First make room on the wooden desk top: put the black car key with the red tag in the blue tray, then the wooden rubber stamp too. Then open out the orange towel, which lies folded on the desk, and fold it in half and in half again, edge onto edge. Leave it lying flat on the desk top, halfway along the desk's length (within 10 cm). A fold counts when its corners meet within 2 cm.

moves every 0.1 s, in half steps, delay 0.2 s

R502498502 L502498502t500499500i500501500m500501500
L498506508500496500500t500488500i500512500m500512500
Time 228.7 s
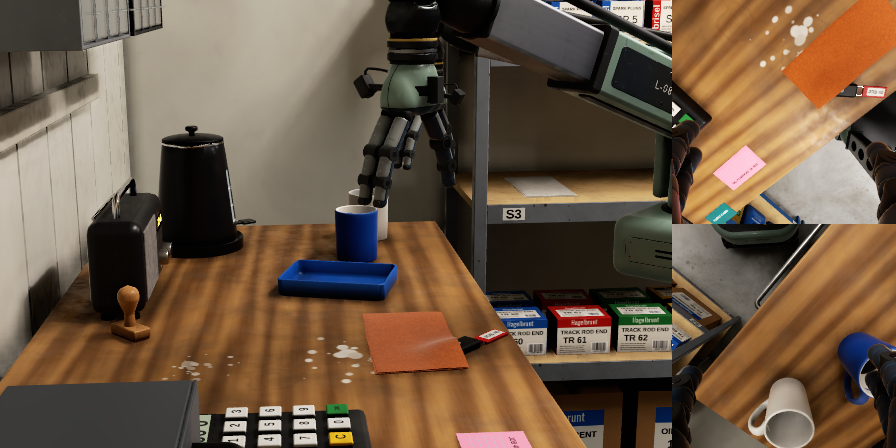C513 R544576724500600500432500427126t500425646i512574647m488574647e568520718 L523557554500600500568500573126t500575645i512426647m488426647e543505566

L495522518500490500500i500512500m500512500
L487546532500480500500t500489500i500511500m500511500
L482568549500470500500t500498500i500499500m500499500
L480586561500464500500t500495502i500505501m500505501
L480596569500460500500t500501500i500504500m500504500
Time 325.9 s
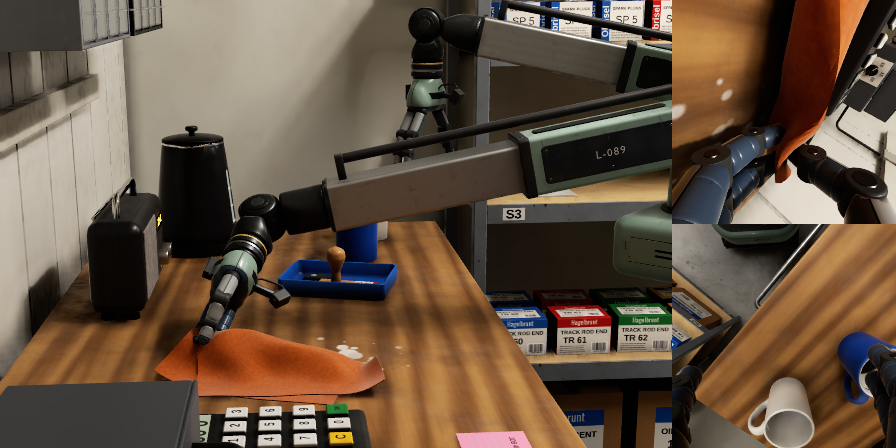C513 R544576724500600500432500427126t500425646i512574647m488574647e568520718 L456610568473547416527420447000t500508646i512494648m488495647e497577620

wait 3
L502496500
hold
hold
Lt500491496i500509496m500504497
Lt500500498i500499498m500496499
Lt500510499i500489498m500487500
Lt500514500i500486499m500485501
Lt500513501i500486500m500487501
Lt500507500i500492500m500493500
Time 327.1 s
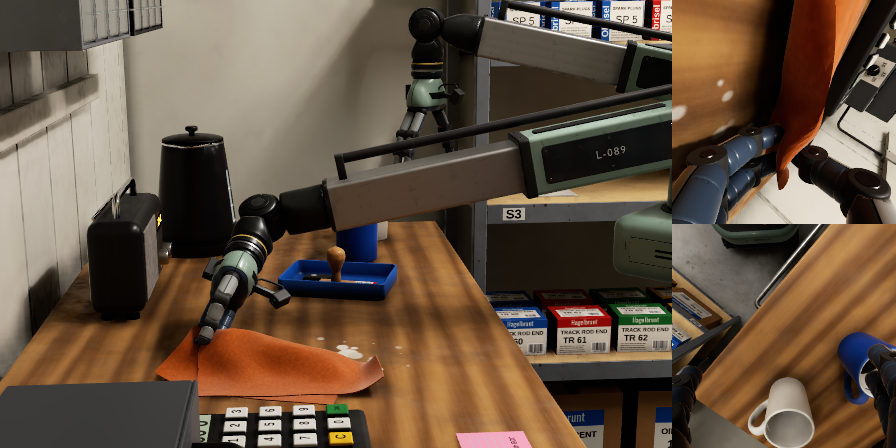C513 R544576724500600500432500427126t500425646i512574647m488574647e568520718 L456610568473547416527420446001t500510645i512492647m488491646e497577619

Lt500502500i500497500
hold
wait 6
L507490518t500512500i500488500m500488500
L513484536t500524500i500476500m500477500
L520476555t500527500i500473500m500473500
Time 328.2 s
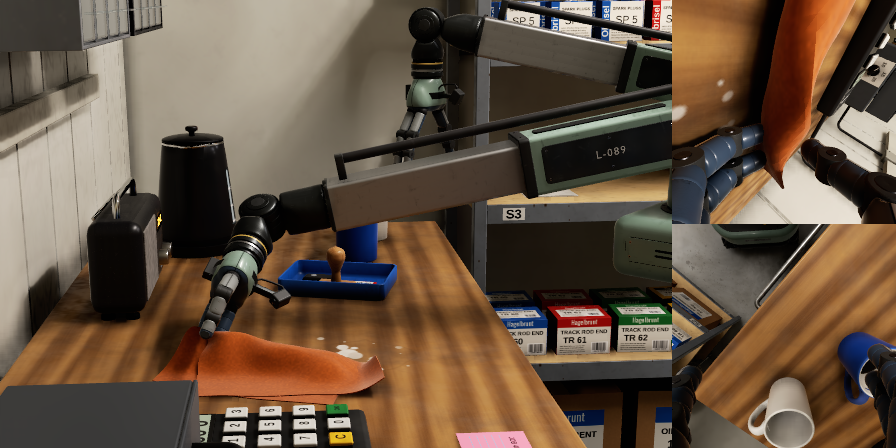C513 R544576724500600500432500427126t500425646i512574647m488574647e568520718 L456610568473547416527420446026t500522646i512479647m488479647e497577619

L526472561502496500500
L529472543510488504500
L534474515520478507500
L534478485528472509500
L533482469532468511500
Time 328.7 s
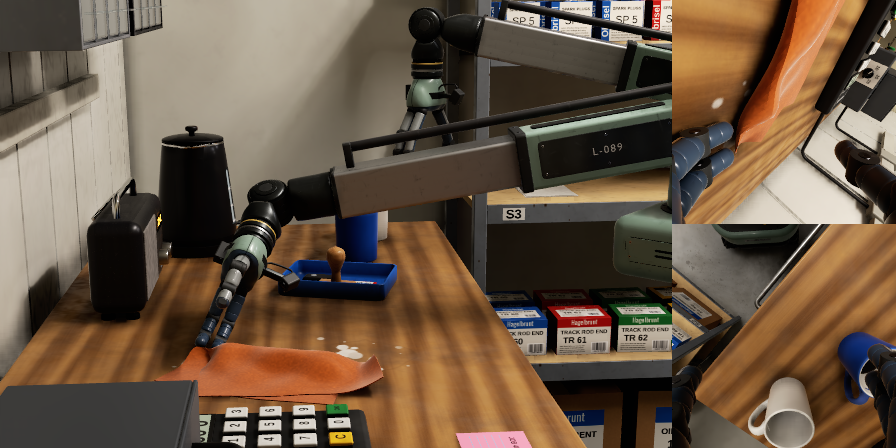C513 R544576724500600500432500427126t500425646i512574647m488574647e568520718 L460606577474548416529421446082t500550646i512451647m488451647e500573627

L531484461532466511500
L531486459532466513500
L529486463532466511500
L529486465532466511500
L529486469532466511500
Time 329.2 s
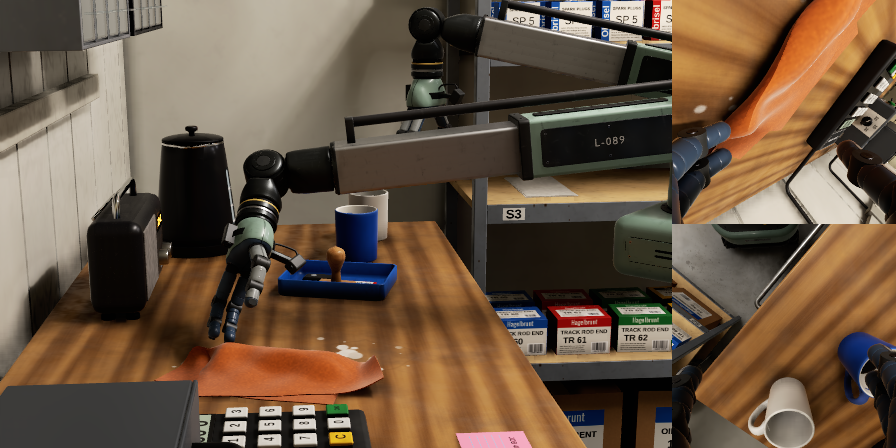C513 R544576724500600500432500427126t500425646i512574647m488574647e568520718 L467604572488564424548437439084t500551646i512450647m488450647e500562618

L529486471532466511500
L527486473532466511500
L525484477532466511500
L525486479532466511500
L523484481532466511500
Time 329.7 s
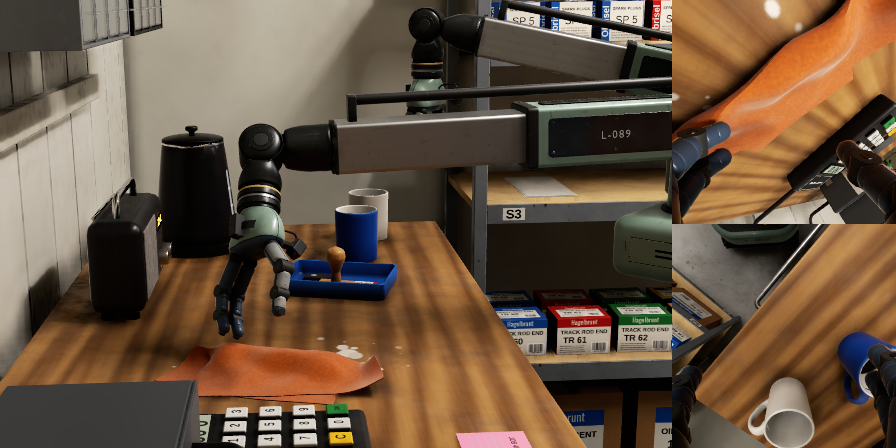C513 R544576724500600500432500427126t500425646i512574647m488574647e568520718 L473602566498580440567456440084t500551646i512450647m488450647e499552605

L523486483532468511500
L522486485532468511500
L522486487534468511500
L520486487534468509500
L518486489534468509500
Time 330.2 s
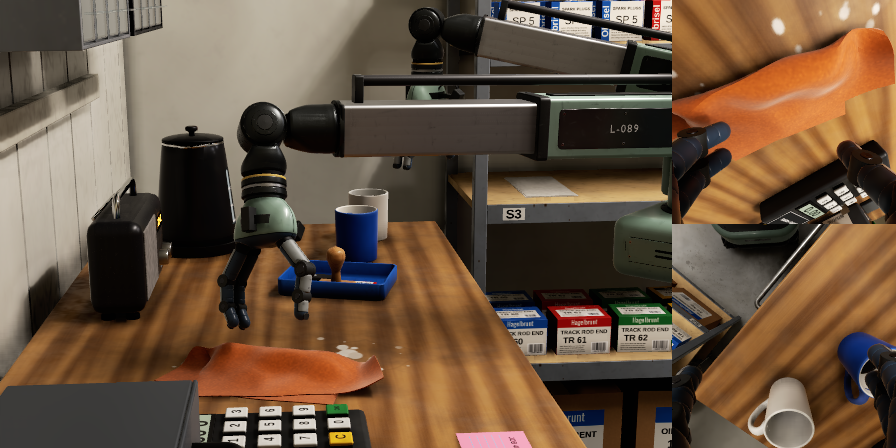C513 R544576724500600500432500427126t500425646i512574647m488574647e568520718 L478599562503592461584476451084t500551646i512450647m488450647e500544591

L518486491534468509500
L516486491534468509500
L516486491532472509500
L512488496526476507500
L510490496520482505500
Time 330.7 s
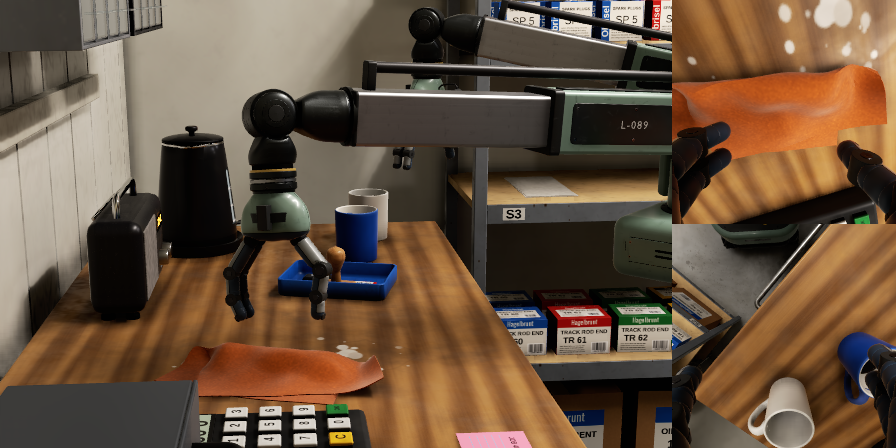C513 R544576724500600500432500427126t500425646i512574647m488574647e568520718 L482597560503599486595492468084t500551646i512450647m488450647e504538576

L506494500512490504500
hold
hold
hold
L504510494
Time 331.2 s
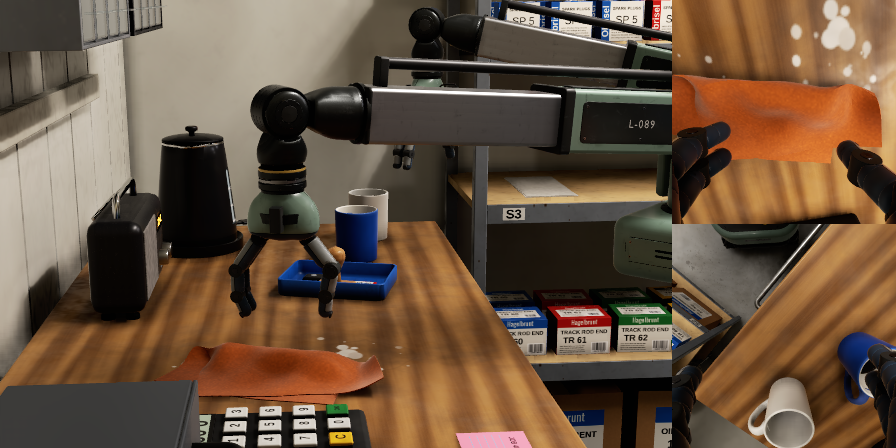C513 R544576724500600500432500427126t500425646i512574647m488574647e568520718 L483596559500600500598500479084t500551646i512450647m488450647e507537569

L505526484
L511550470
L513566460
L515574458
L513570464
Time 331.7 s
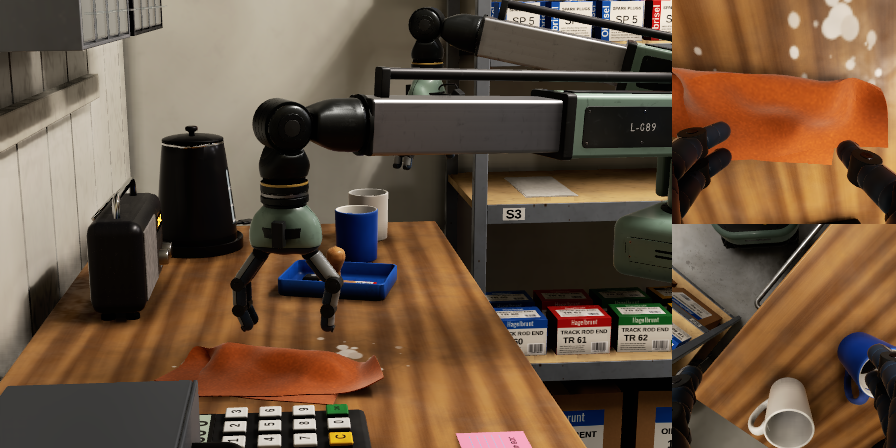C513 R544576724500600500432500427126t500425646i512574647m488574647e568520718 L484602556500600500598500479084t500551646i512450647m488450647e507540566

L511558478
L508544488
L504524498
hold
hold
